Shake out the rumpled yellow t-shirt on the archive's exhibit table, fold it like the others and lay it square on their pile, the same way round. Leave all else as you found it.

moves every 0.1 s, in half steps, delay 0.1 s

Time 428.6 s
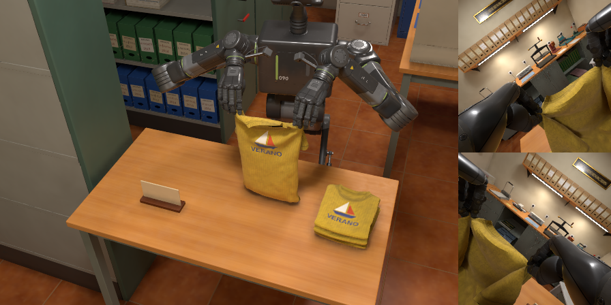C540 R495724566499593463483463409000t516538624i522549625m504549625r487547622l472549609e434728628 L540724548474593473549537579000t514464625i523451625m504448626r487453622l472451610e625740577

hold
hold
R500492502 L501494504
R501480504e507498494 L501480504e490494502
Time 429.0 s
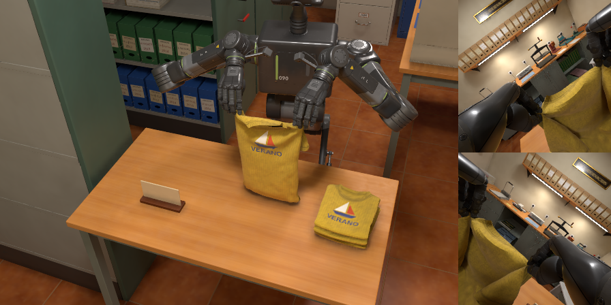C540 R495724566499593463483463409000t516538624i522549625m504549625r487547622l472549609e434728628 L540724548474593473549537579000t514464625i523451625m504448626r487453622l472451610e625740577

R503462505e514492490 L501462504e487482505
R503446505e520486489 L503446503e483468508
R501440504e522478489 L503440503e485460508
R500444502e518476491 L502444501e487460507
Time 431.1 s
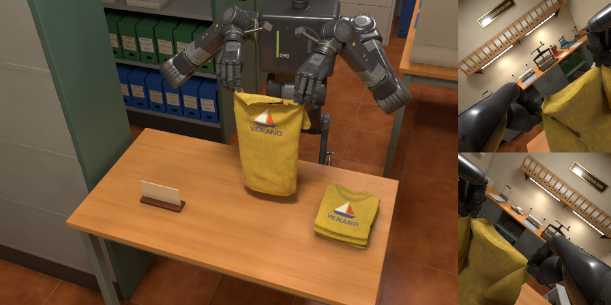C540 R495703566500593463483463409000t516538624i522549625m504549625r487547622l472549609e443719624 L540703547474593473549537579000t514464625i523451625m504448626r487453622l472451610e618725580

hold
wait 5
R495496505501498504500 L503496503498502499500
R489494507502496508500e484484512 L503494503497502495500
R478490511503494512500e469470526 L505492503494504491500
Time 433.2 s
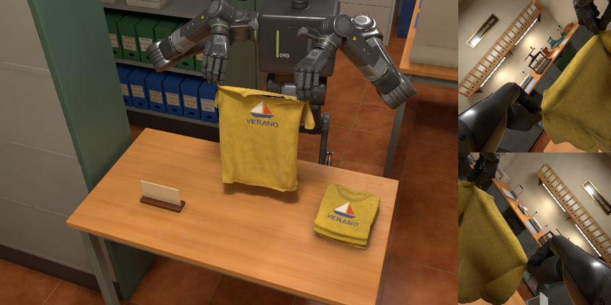C540 R482700572483592465505465406000t516539624i522550626m504547625r487547622l472549609e431711637 L542701547487592464566535566000t514461624i522449626m504449627r487453622l472451610e620719580

hold
hold
hold
hold
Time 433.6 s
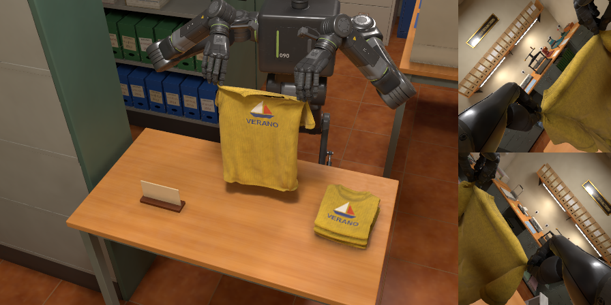C540 R482700572483592465505465406000t516539624i522550626m504547625r487547622l472549609e431711637 L542701547487592464566535566000t514461624i522449626m504449627r487453622l472451610e620719580

hold
hold
hold
hold
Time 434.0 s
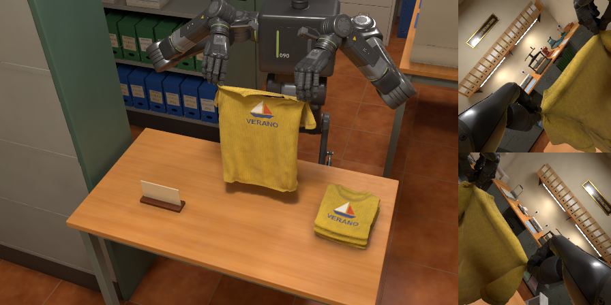C540 R482700572483592465505465406000t516539624i522550626m504547625r487547622l472549609e431711637 L542701547487592464566535566000t514461624i522449626m504449627r487453622l472451610e620719580

hold
hold
hold
hold
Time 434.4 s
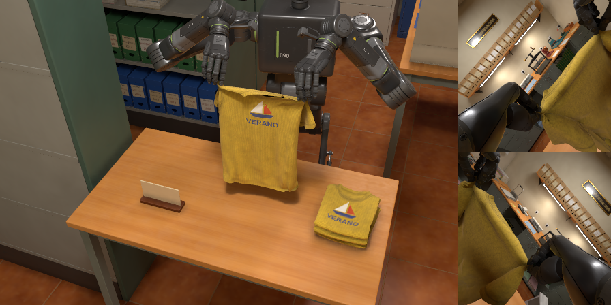C540 R482700572483592465505465406000t516539624i522550626m504547625r487547622l472549609e431711637 L542701547487592464566535566000t514461624i522449626m504449627r487453622l472451610e621719580

hold
hold
Rm502489493
hold
hold
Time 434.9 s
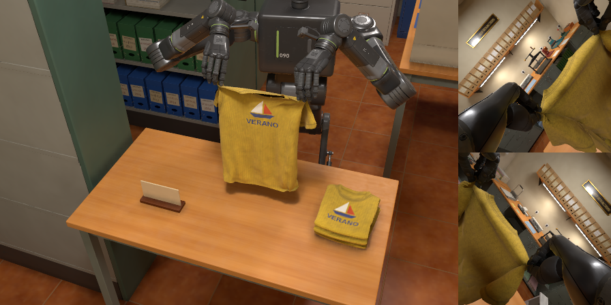C540 R482700572483592465505465406000t516539624i522550626m503547625r487547622l472549609e431711637 L542701547487592464566535566000t514461624i522449626m504449627r487453622l472451610e621719580

hold
Rt507538476
hold
hold
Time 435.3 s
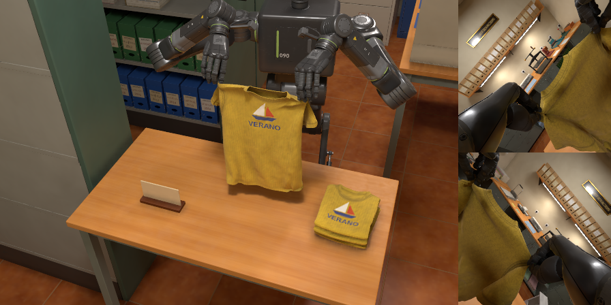C540 R481700572483592465505466406000t514543623i522550626m504544623r487547622l472549609e430711637 L543701547488592463566535567000t514461624i522449626m504449627r487453622l472451610e621719580

hold
hold
hold
hold
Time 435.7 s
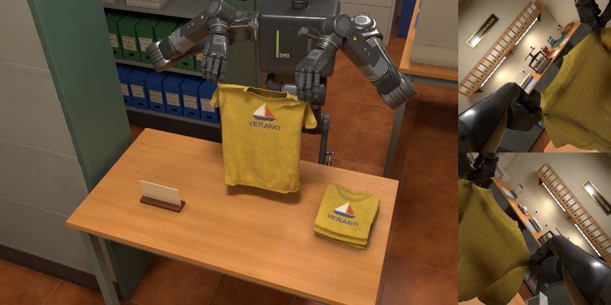C540 R481701572482592465505466406000t514543623i522550626m504544623r487547622l472549609e430711637 L543701547488592463566535567000t514461624i522449626m504449627r487453622l472451610e621719580

hold
hold
hold
hold
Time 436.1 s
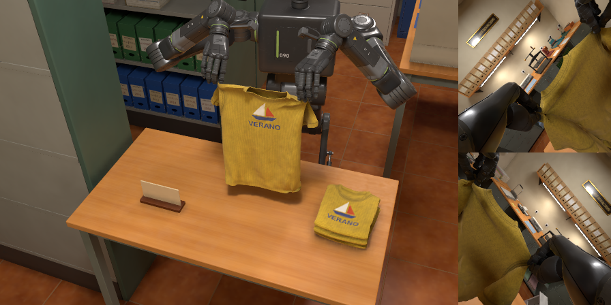C540 R481700572482592465505466406000t514543623i522550626m504544623r487547622l472549609e430711637 L543701547488592463566535567000t514461624i522449626m504449627r487453622l472451610e621719580

hold
hold
hold
hold
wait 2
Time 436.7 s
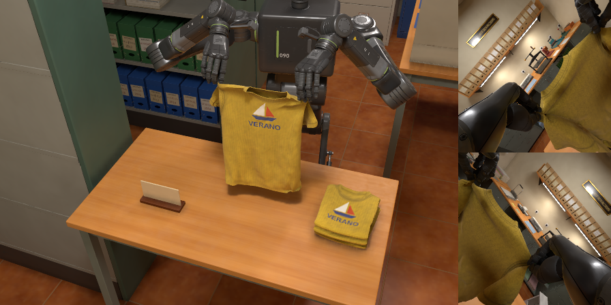C540 R481700572482592465505466406000t514543623i522550626m504544623r487547622l472549609e430711637 L543701547488592463566535567000t514461624i522449626m504449627r487453622l472451610e621719580

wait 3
R502498500 L501498504
R502488491 L497488497
R486438452 L481438455
R467388415 L467390415
R469400425 L471400425
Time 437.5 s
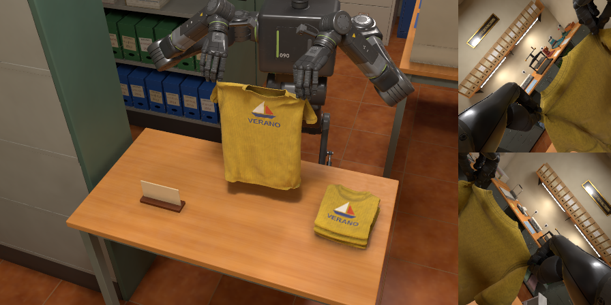C540 R479690564483592466505466406000t514543623i522550626m504544623r487547622l472549609e434705632 L539690539488592464566535567000t514461624i522449626m504449627r487453622l472451610e615711578

R487458470 L489456470
R516532541 L518532539
R540584597e463550542 L542586597
R549604616e462552548 L551606615
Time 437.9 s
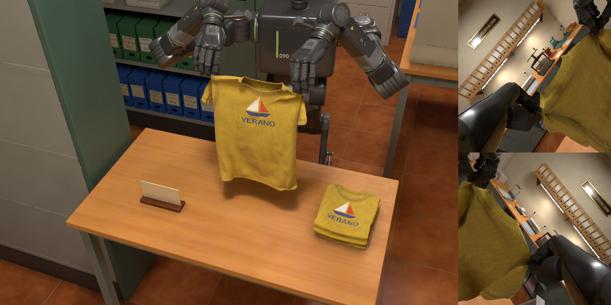C540 R480692567482592465504466406000t514546622i522550626m504545623r487547622l472549609e433706633 L540692542488592463566535567000t514461624i522449626m504449627r487453622l472451610e616713578

R533570578e475534533 L536570580
R508512515m502491495e495508505 L510512516
R478446442 L480446441
R457398391 L457398391
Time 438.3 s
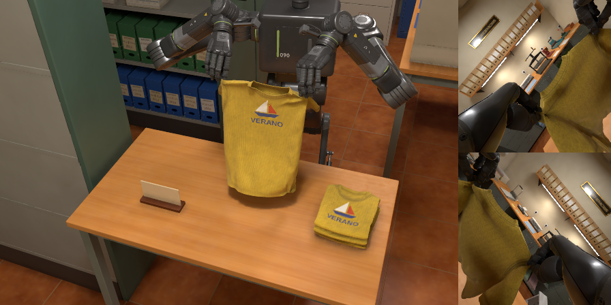C540 R483699575482592465505465406000t513546622i522550626m503545623r487546622l472549609e430710637 L544700551488592463566536567000t514461624i522449626m504449627r487453622l472451610e621720580

R456398395 L458398395
R476440442 L478440442
R503510512 L507510511
R530580573 L532582574
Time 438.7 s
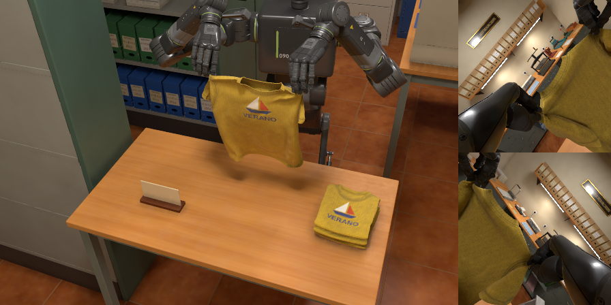C540 R477686559483592466504466406000t513546622i522550626m503545624r487546622l472549609e436702630 L537686535488593464566534567000t514461624i522449626m504449627r487453622l472451610e612707578

R539612593 L542614595
R528578563 L528580565
hold
hold
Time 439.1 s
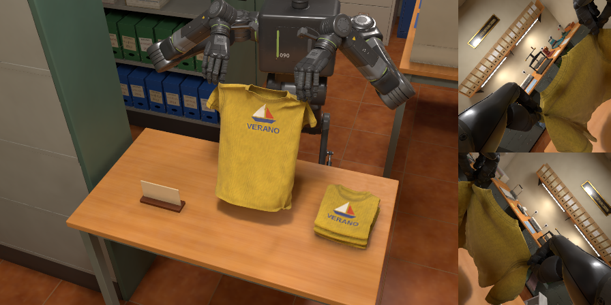C540 R482701572482592465505465407000t513546622i522550626m503545624r487546622l472549609e431711636 L542701548488592463566536566000t514461624i522449626m504449627r487453622l472451610e620720580

R500500498
L502498501t507461477i496526486m501514492
Lt508457474i495528485m502515491
hold
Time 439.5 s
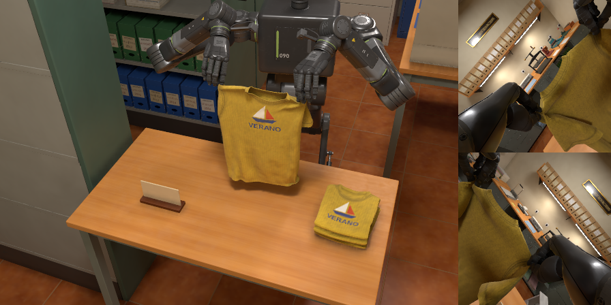C540 R482702571482592465504466406000t513546622i522550626m503545624r487546622l472549609e431712636 L542702547488592463566535567000t514461624i522449626m506448627r487453622l472451610e620720580

hold
Lt507461477i496526486m502513492
Lt506464481i496524488m503513493
Lt507460477i496526486m502515492
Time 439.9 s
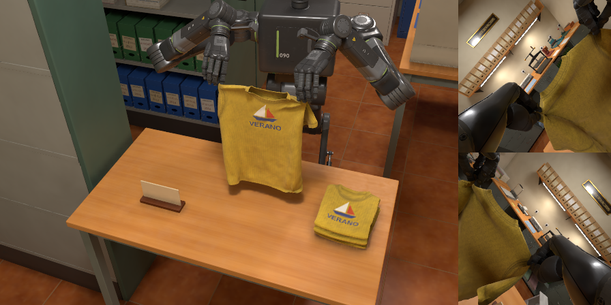C540 R482701572482592465504466406000t513546622i522550626m503545624r487546622l472549609e431711636 L542701547488592463566535567000t514460624i522449626m505448627r487453622l472451610e620720580

Lt507457474i495528485m500517491
hold
Lm501517491
hold
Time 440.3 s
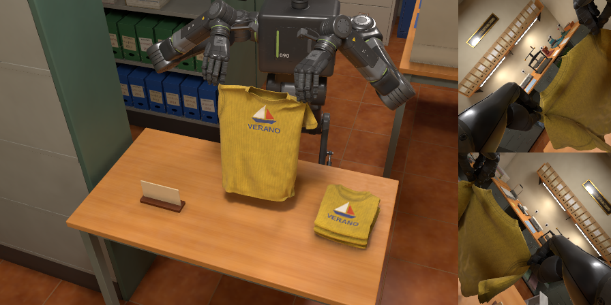C540 R482701572482592465504466406000t513546622i522550626m503545624r487546622l472549609e431711636 L542701547488592463566535567000t514460624i522449626m503449627r487453622l472451610e620720580

hold
hold
hold
Lt507457473
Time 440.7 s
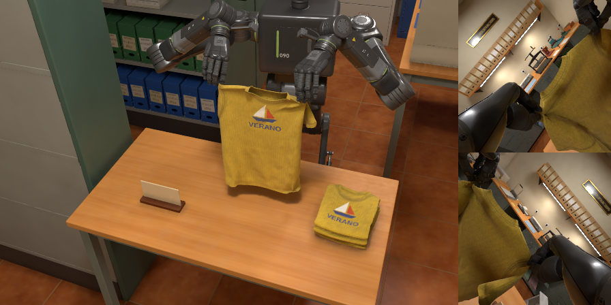C540 R482701572482592465504466406000t513546622i522550626m503545624r487546622l472549609e431711636 L542701547488592463566535567000t514460624i523449626m504449627r487453622l472451610e620720580

hold
hold
hold
hold
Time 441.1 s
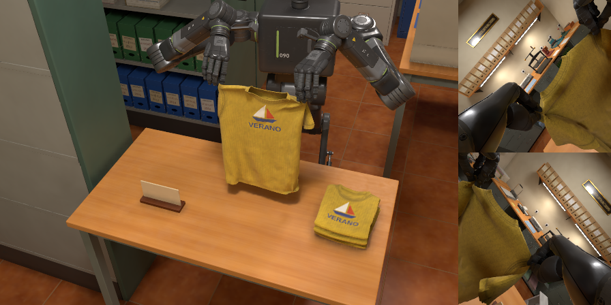C540 R482701572482592465504466406000t513546622i522550626m503545624r487546622l472549609e431711636 L542701547488592463566535567000t514460624i523449626m504449627r487453622l472451610e620720580

hold
hold
hold
hold
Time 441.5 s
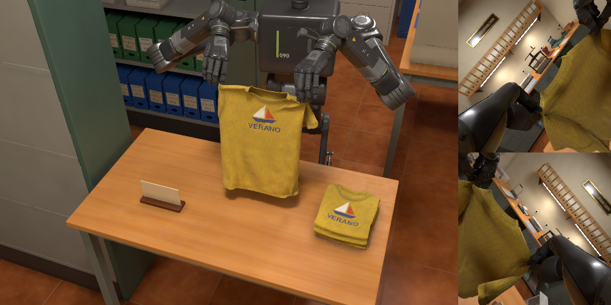C540 R482701572482592465504466406000t513546622i522550626m503545624r487546622l472549609e431711636 L542701547488592463566535567000t514460624i523449626m504449627r487453622l472451610e620720580

hold
hold
hold
hold
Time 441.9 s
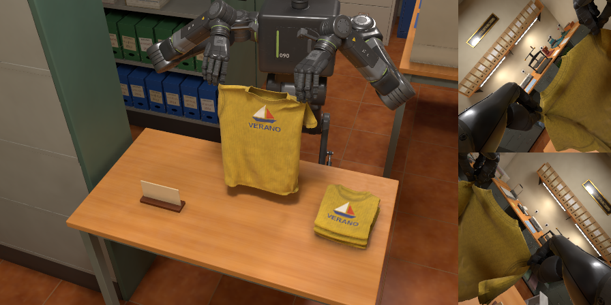C540 R482701572482592465504466406000t513546622i522550626m503545624r487546622l472549609e431711636 L542701547488592463566535567000t514460624i523449626m504449627r487453622l472451610e620720580

hold
hold
hold
hold
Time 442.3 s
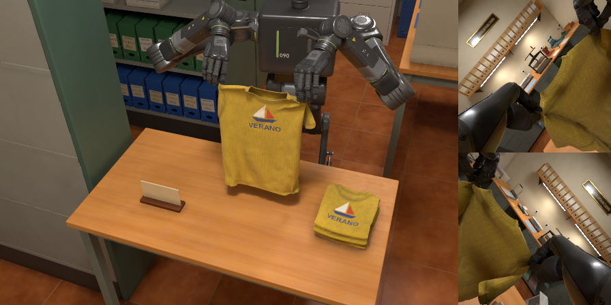C540 R482701572482592465504466406000t513546622i522550626m503545624r487546622l472549609e431711636 L542701547488592463566535567000t514460624i523449626m504449627r487453622l472451610e620720580

hold
hold
hold
hold
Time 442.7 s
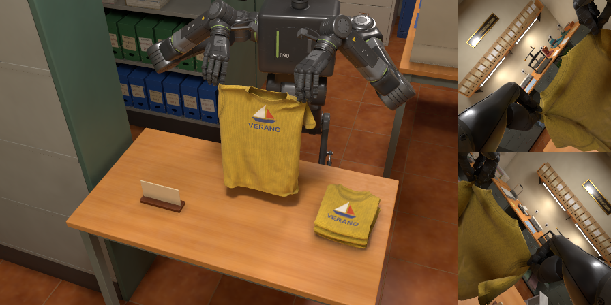C540 R482701572482592465504466406000t513546622i522550626m503545624r487546622l472549609e431711636 L542701547488592463566535567000t514460624i523449626m504449627r487453622l472451610e620720580

hold
hold
hold
hold
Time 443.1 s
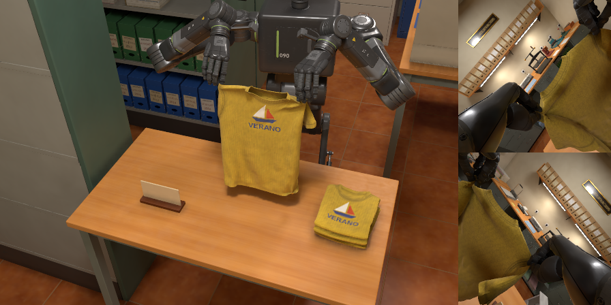C540 R482701572482592465504466406000t513546622i522550626m503545624r487546622l472549609e431711636 L542701547488592463566535567000t514460624i523449626m504449627r487453622l472451610e620720580

hold
hold
hold
hold
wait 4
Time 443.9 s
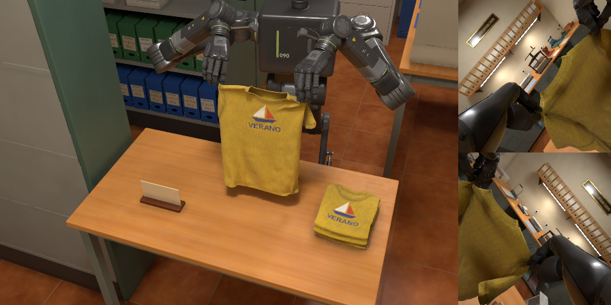C540 R482701572482592465504466406000t513546622i522550626m503545624r487546622l472549609e431711636 L542701547488592463566535567000t514460624i523449626m504449627r487453622l472451610e620720580

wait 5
R502498510502500500500 L504498509501500498500
R505498519506498499500e494490508 L507498519505502497500
R506496534512496497500e487480515 L508498533511504493500t507459476i495527486m501516491
R508496543515494494500e487470522 L510496543515506492500t507459475e501482498
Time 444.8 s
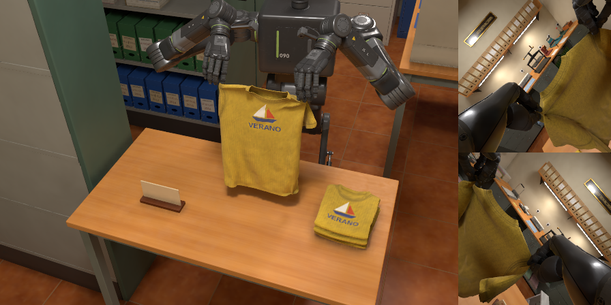C540 R482702574483593468505468405000t513546622i522550626m503545624r487546622l472549609e431711637 L543702549489593466567532567000t514460624i523449626m504449627r487453622l472451610e620720580

R510498551517494494500e483466525 L512496549517506492500t507457473i495529484e508470498
R511500553519494493500e484464529 L512498551518506489500e516464498
R511500555521494495500e484464529 L513500552518508489500e523458501
R511498555521494493500e486468528 L513500552518508489500e523456503
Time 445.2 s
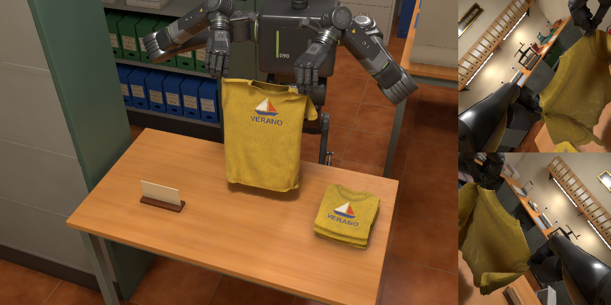C540 R484702585489597480508481402000t513546622i522550626m503545624r487546622l472549609e427703643 L545702560494597478572519567000t514460624i522449626m504449627r487453622l472451610e622713579

R511500555521492493500e489476523 L515500552518508491500e521460503
R511502555521492493500e490478525 L513502554520506491500e521464503
R512502557519494493500e490478527 L514502556518506491500e520464505
R513500561519494493500e492480525 L515502560518506491500e523464509
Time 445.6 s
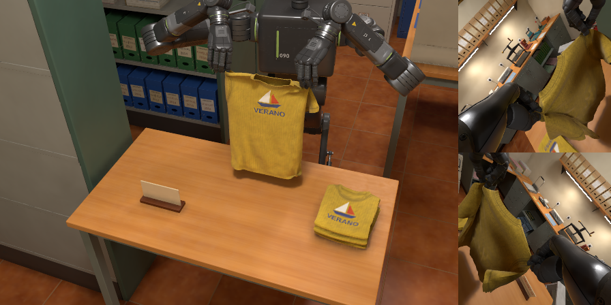C540 R487703595494600492513493401000t513546622i522550626m503545624r487546622l472549609e425698648 L547702571499599490576507565000t514460624i522449626m504449627r487453622l472451610e626705580

R514502567517494494500e490484527 L516502566519506493500e525460510
R515502568517494494500e488480536 L517502568519506493500e532452513
R515504570517496492500e489482538 L517504570517506494500e535450516
R513504571518494491500t508534478 L515506570517506494500e531448519
